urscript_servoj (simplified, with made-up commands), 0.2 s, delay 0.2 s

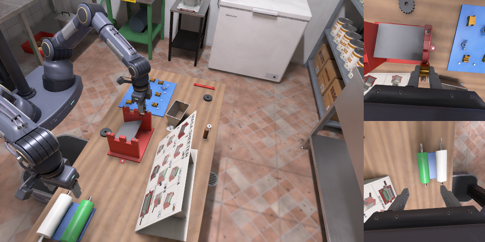R joints 16 32 -4 60 -17 82 -109, 530 -441 233, 0 0 -100, -100 -3 0, 75. L joints -21 52 -1 64 -19 71 30, 577 46 150, 0 0 -100, -4 100 0, 20. Torso joints 505. Base. Camera 908 -680 933, -13 67 -73, 96 27 8
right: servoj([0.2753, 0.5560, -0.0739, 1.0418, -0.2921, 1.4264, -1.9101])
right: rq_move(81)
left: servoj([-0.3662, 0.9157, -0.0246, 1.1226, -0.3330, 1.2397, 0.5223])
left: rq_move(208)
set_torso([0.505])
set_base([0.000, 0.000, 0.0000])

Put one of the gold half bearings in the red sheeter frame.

left: servoj([-0.3636, 0.9209, -0.0257, 1.1295, -0.3336, 1.2266, 0.5233])
left: rq_move(254)
